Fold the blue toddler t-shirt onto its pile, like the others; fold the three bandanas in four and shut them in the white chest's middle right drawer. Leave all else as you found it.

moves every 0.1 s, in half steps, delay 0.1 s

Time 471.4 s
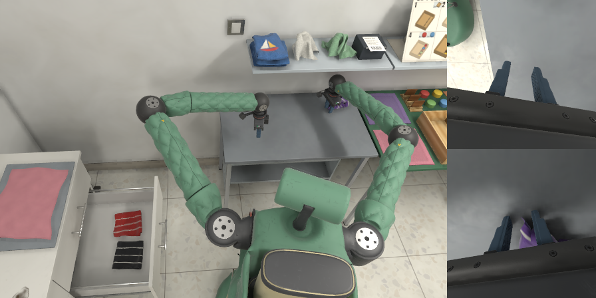C553 R664848588506599508464494593029e699767467 L549819513508600498513501599036e432739475

hold
hold
hold
R501496498500500500490
hold
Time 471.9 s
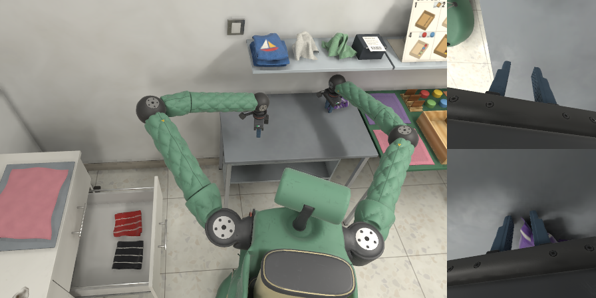C553 R664848588506599509464494593019e699768467 L549819513508600498513501599036e432739475

hold
hold
R499498497500500500491
hold
hold
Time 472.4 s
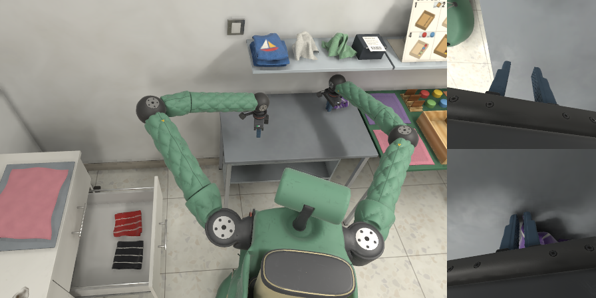C553 R664848588505599509464494593008e699768467 L549819513508600498513501599036e432739475

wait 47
R499496497500500500495
hold
hold
R501496498
hold
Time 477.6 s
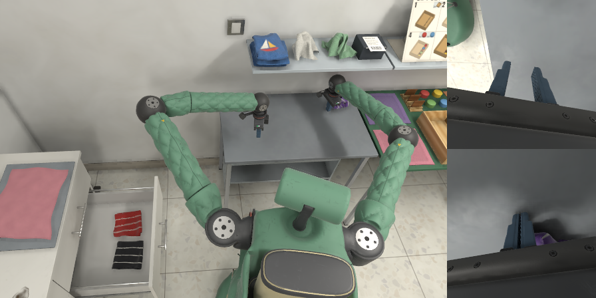C553 R664848588505599508464494593002e699768467 L549819513508600498513501599036e432739475

hold
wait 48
R496488495502500504500
R490476494505502508500
R486466489504504512500
